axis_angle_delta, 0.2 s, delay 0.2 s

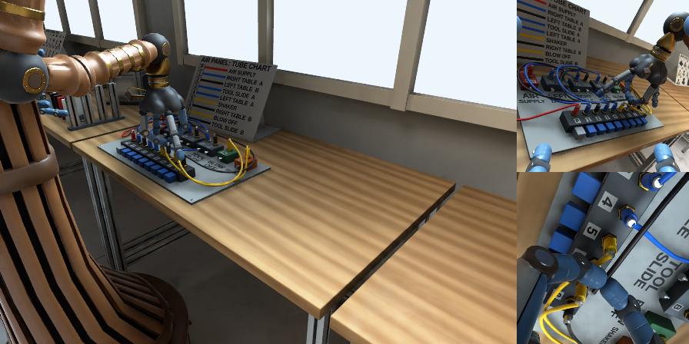R 313 -48 87, 0 0 -100, 97 -26 0, 0, tips 0 -9 164, 121 0 175, 0 10 164, -132 0 169. L 122 297 244, 84 -55 2, -19 -26 95, 195, tips 0 110 179, 110 0 179, 0 -109 179, -109 0 179. Camera -220 -1006 505, 63 64 -44, 72 -70 0

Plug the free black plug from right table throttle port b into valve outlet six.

right position: 0.0 0.0 0.0; thumb: 0.0 0.5 -0.4; index: -0.1 0.0 0.0; middle: 0.0 -0.8 -0.5; ring: 0.0 0.0 0.0
left position: 0.0 0.0 0.0; rotation: 0.03 0.96 -0.27 0.1; thumb: 0.0 0.1 0.0; index: 0.0 0.0 0.0; middle: 0.0 0.0 0.0; ring: -0.1 0.0 0.0
